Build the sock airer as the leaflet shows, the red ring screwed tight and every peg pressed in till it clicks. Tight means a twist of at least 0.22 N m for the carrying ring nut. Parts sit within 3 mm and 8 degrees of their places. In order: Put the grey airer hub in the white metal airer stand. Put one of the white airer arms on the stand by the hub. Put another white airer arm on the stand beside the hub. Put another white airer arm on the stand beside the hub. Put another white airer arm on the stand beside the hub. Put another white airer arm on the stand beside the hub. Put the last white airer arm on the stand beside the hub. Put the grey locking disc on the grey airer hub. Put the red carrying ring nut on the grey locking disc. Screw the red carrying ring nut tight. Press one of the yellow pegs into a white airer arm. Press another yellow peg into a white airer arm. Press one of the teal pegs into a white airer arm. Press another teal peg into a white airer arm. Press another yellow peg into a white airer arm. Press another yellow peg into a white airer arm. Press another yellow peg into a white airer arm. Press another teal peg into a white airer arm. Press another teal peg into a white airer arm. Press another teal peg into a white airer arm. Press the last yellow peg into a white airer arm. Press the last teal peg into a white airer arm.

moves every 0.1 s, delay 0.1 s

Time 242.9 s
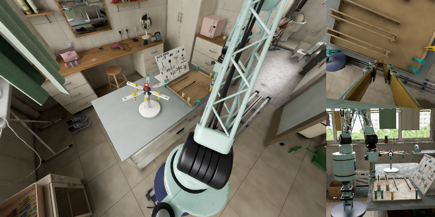C553 R622671459500600501561499579021e590498391

R500467500
R500478500
R500490500
hold
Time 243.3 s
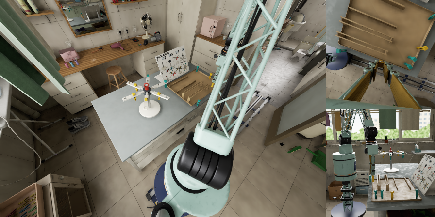C553 R622658459500600500561500579021e587490384

R500501500500500500500
hold
R499498500
R496489499
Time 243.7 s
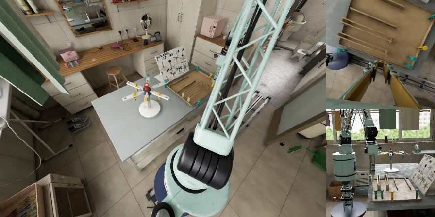C553 R622658459500600500561500579021e587490384

R490480497500501500500
R474477492500502500500
R457480487499503500500
R446480484499504500500
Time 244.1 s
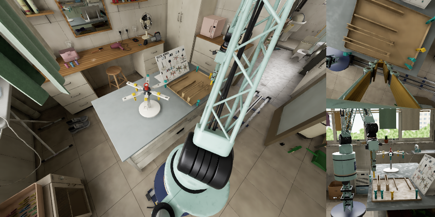C553 R613650457500600501563499578021e582484380

R443479483499504501500
R441478482498504502500
R441478483498504502500
R441478483498504502500
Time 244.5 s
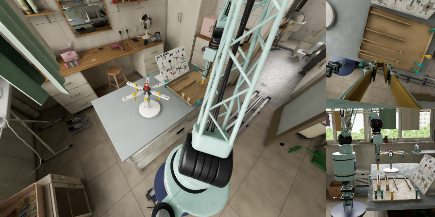C553 R588641449502600502568497573021e566472371

R441479483498504502500
R441479483498504502500
R441479482498504502500
R440478482499504503500
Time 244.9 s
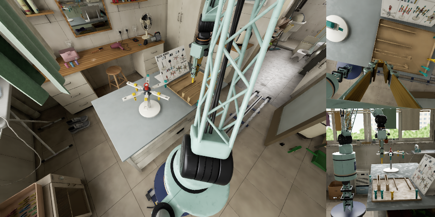C553 R562631441503600501572497569021e550462361

R441478483499504503500
R441479482498505503500
R440479483498505502500
R440479483498504502500
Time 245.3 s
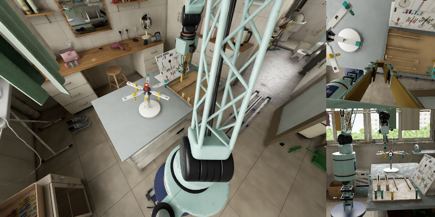C553 R536622433502600501577497563021e537455349

R441478482498504503500
R441478483498504503500
R443480483498504503500
R449487486499504503500
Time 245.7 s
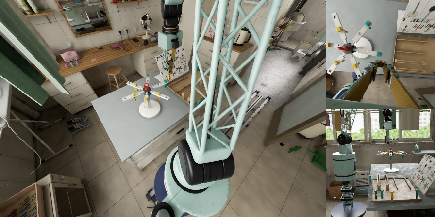C553 R510612424502600501581498558021e526450338

R459496489499503503500
R472509493
R484518497
R493520500499501502500
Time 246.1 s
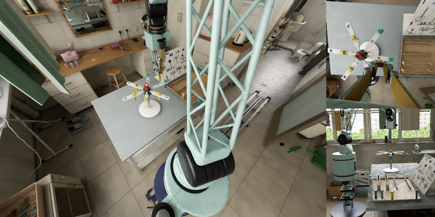C553 R494612420502600500583499555021e519449334

R498518500
R500511500
hold
hold
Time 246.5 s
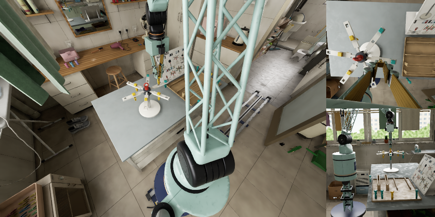C553 R493619419500600499584500555021e517451339

hold
hold
R499504501
R499507501501500501500
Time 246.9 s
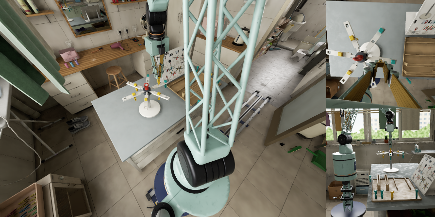C553 R493619419500600499584500555021e517451339

R500508501
R501506500
R500504501
hold
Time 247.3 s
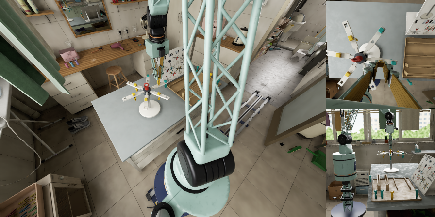C553 R493622420499600500584501555021e517452341

hold
R500510500
R500520500
R500524500
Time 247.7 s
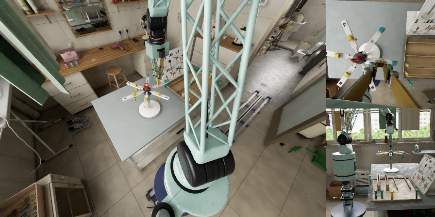C553 R493625420499600500584500555021e516453343

R500522500
R500517499501501500500
R500512499
R500509499
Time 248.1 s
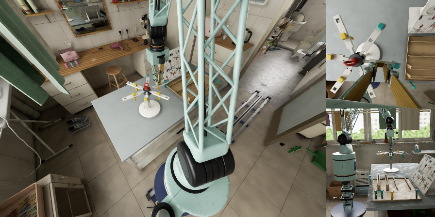C553 R493634419500600500584500554021e514456349

R501508500500501500500
R500505500
hold
hold
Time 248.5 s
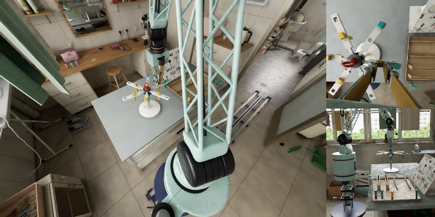C553 R493636420499600500584501554021e514458351

R501502499
R500501499500500500514
R500500499500500500512
R500500500
hold
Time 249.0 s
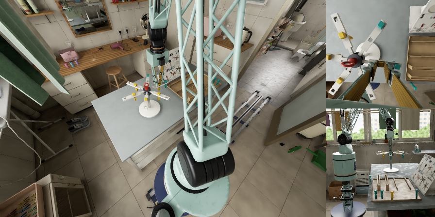C553 R493636419499600500584501554034e514457351

hold
hold
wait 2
R501488500
R504476500
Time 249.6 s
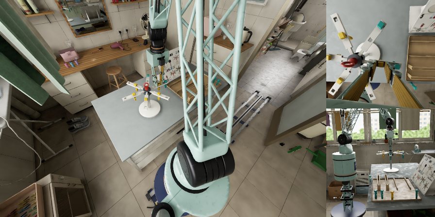C553 R493636419499600500584501554033e514457351

R513473498
R524482499500499500504
R538499500500497500500
R549515499500495499500
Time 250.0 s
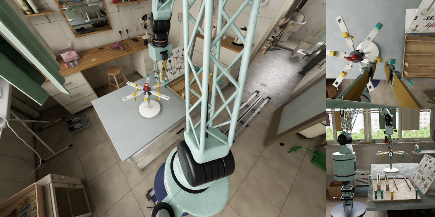C553 R499626419499600501584500554033e519453343

R555525499499495499500
R557527497499496499497
R558528497500496498500
R558528498501495498500
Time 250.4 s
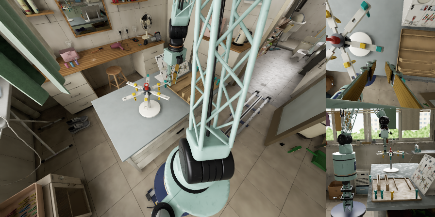C553 R522635419498600499580502560036e530455350

R558529497501495498500
R559529498501495497500
R559529497500495497500
R558528497500495497500
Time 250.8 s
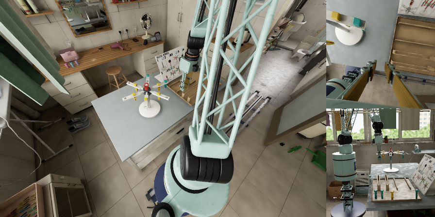C553 R548647418497600500575502566034e544461359

R558528497500496497500
R556529497500496497500
R548530498501496497500
R535531499501497497500
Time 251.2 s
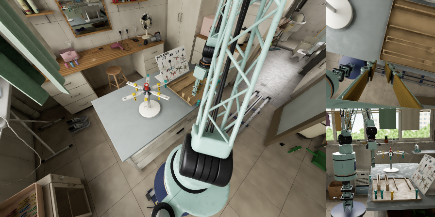C553 R573660417497600499570502571034e562469368

R519526499
R508520500
R501511499
hold
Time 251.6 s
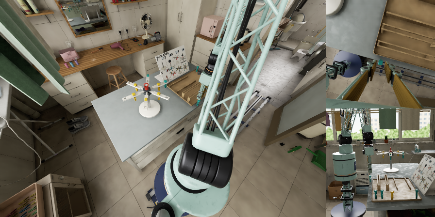C553 R583671417498600500568502573034e571477376

hold
hold
hold
R500506500500500499500
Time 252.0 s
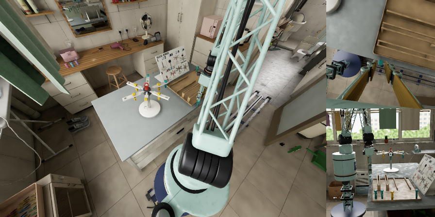C553 R583672417500600500568500573034e570477377

R501512500
R500515500
R500513499
R500512500
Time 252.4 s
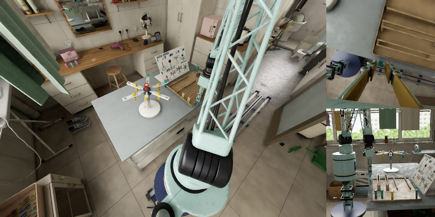C553 R583676417500600500568500573034e571480380

R501510500
hold
R500501500
hold
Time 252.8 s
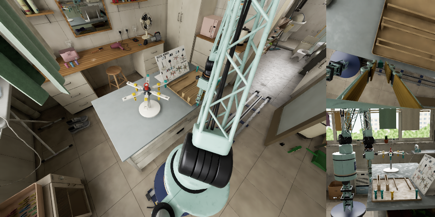C553 R583680416500600500568500573034e572483383

R500501500500500500466
hold
hold
hold
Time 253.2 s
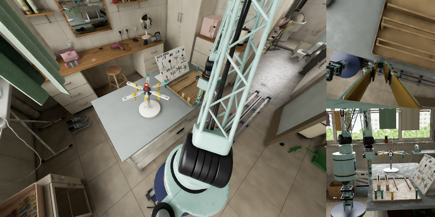C553 R583680417500600500568500573020e572483383

hold
hold
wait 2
R500486500
R500472500
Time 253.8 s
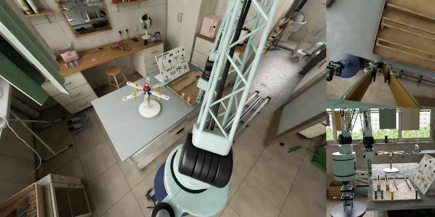C553 R583680417500600500568500573019e572483383

R499460499
R500458500
R500464500
R500476500
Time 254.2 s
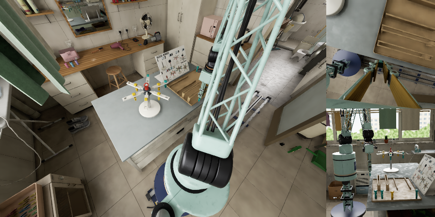C553 R583662417501600501568499573019e568472371

R500490501
hold
hold
hold
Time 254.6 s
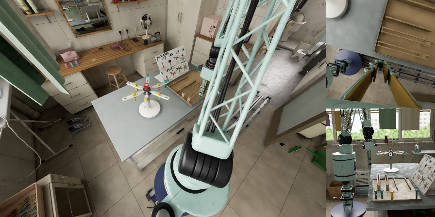C553 R583658417500600500568500573019e566468366

R490493501
R478485502500499500500
R464476502499498499500
R455471503499497500500
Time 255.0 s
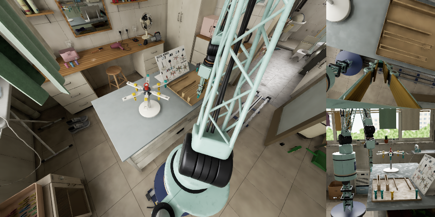C553 R576654417501600500567499574019e563466364

R449467503499497501500
R448465504500497502500
R448466504500497502500
R448466504499497503500
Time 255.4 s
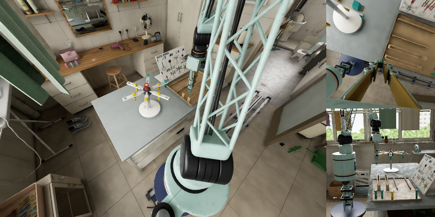C553 R557641418503600501564498576019e546457354

R447467504499497503500
R446467503499497503500
R445470504499497503500
R444472504499497503500
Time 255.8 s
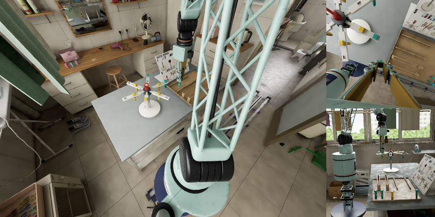C553 R531624420503600501560497580019e534451342

R442476505499497502500
R440479504499497502500
R439484505499497503500
R438487504499497503500
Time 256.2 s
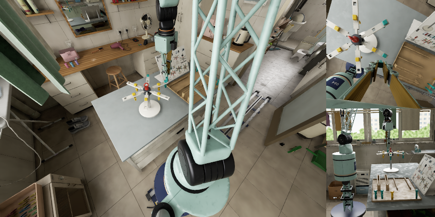C553 R508614421504600501557497582019e523449336

R438492504499496503500
R437495505499496503500
R436498506500497503500
R436501505500497503500
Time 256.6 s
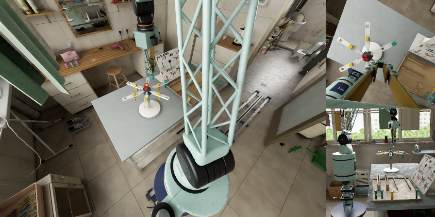C553 R478610423503600500553498585019e512451337

R436503504500497503500
R437503505500497503500
R441503504500497503500
R446505504500498503500
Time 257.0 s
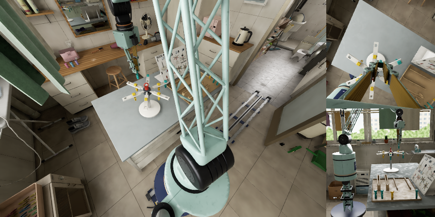C553 R453610424503600500549499587019e498456342

R459510503500498503500
R473516503
R486518502
R495516501
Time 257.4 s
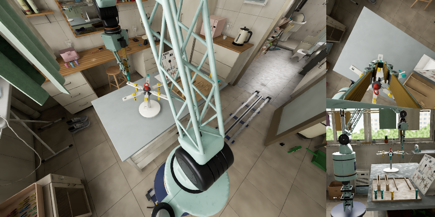C553 R435614425503600499547499588019e487462346

R500510500
hold
hold
hold
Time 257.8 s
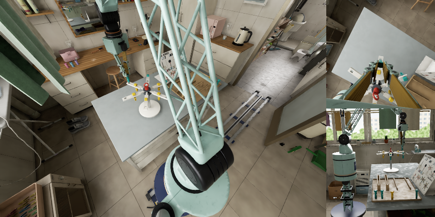C553 R434619425501600500547500588019e486463348

hold
R500504501
R499508500
R499509500
R500507500501500500500
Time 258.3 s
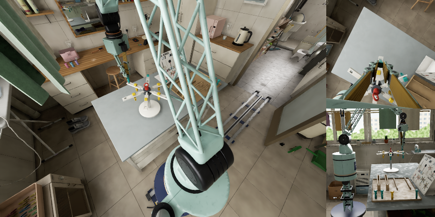C553 R434620425501600499547500588019e486464349

R500504500
R500502500
hold
hold
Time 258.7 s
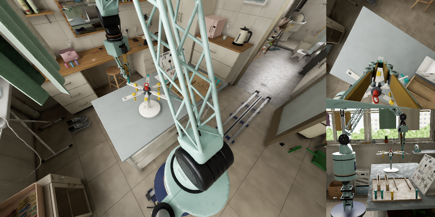C553 R433622425501600500547499588019e485464349

R500509500
R500519500
R500525500
R500523500
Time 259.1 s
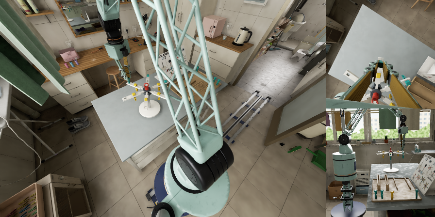C553 R434628425501600500547500588019e484466351

R500518500
R500514500
R500510500
R500509500
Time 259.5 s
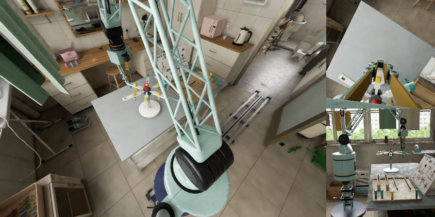C553 R433636425501600500547500588019e481469355

R500506500
R500504500
hold
hold
R500502500
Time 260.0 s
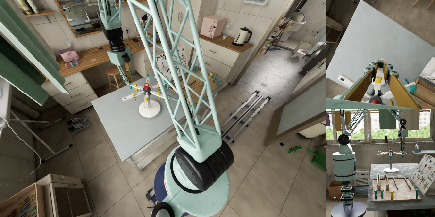C553 R433637425501600500547499588019e480470356

R500499500500500501515
R500499500500500501512
hold
hold
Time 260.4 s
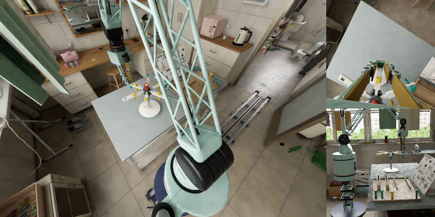C553 R433636425501600500547500588034e481470355

hold
R500500500
hold
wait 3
R502487501
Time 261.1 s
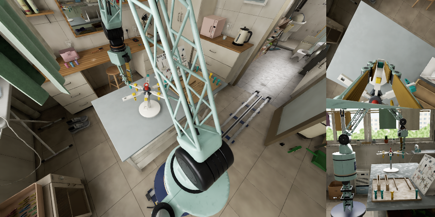C553 R434636425500600500547500588031e481470355

R507475503
R522474506500498500500
R536483512500496500503
R550492518499495500500
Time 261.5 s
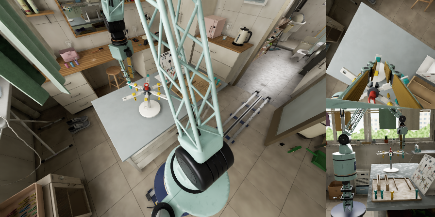C553 R438628427500600501546499589031e486466353

R560496521499495499500
R563499523500494499500
R563499522500494499500
R564498521500494498500
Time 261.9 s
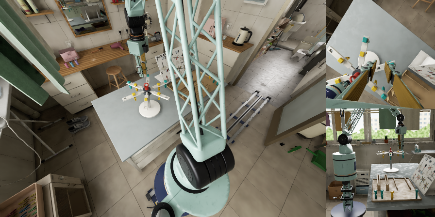C553 R466626437499600500537501593034e500463355

R564499522501494498500
R564499522501494498500
R564499522501494498500
R563501523501494498500
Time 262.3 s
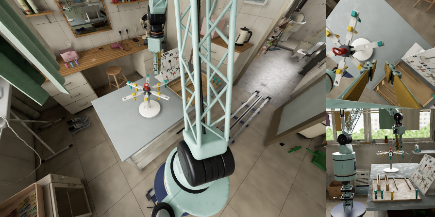C553 R494625447498600499528501596034e514463360

R564502523501494497500
R563505522501494497500
R563508522501494498500
R563509522501494498500
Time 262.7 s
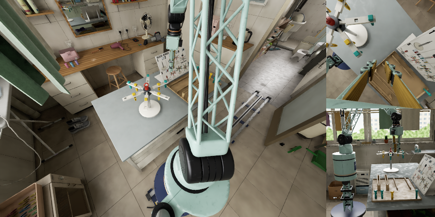C553 R519626455499600499520501598034e528465366

R563510522501494498500
R562512523501494497500
R563514522501494497500
R562517522501494498500
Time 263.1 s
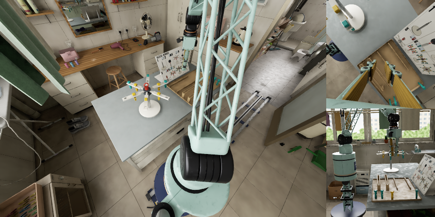C553 R546630465499600499510501599034e542471375

R561518522502494498500
R561520522502494498500
R560521521502494498500
R561523522502494497500
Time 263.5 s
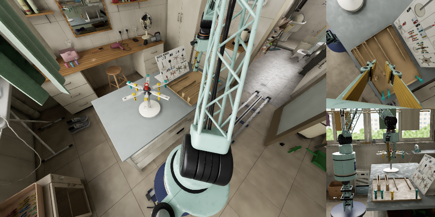C553 R577639476498600499500501600034e557481384

R560524521502494497500
R560524521501494498500
R560524522502494498500
R560525522502494498500
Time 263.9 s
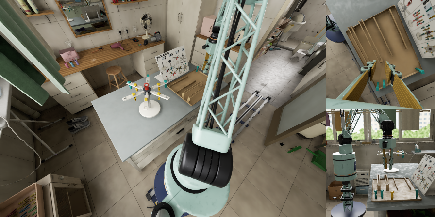C553 R603649485499600498490501600034e573494394

R560524522502494498500
R560525522502494498500
R558525521502494498500
R549527518503495498500
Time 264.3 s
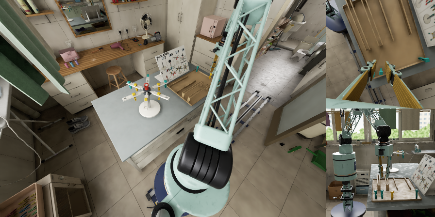C553 R630659495498600498481501598034e589512402

R537529514503497497500
R520526508502498497500
R508521504
R501512502
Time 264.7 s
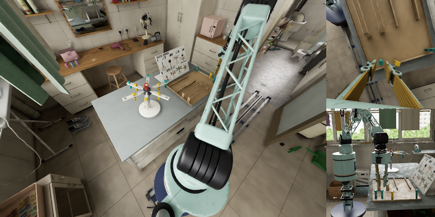C553 R643670499499600499476501597034e599528407

R499504501
hold
hold
hold
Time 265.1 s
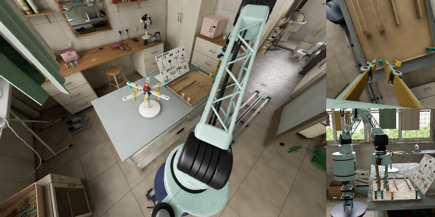C553 R643672500500600500476500597034e599529407

R500508500
R501516499500501500500
R501519500
R500514500
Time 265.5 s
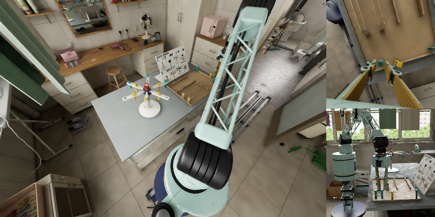C553 R643677500500600500477500597034e600531408

R499507500
hold
hold
R500500500500500500466
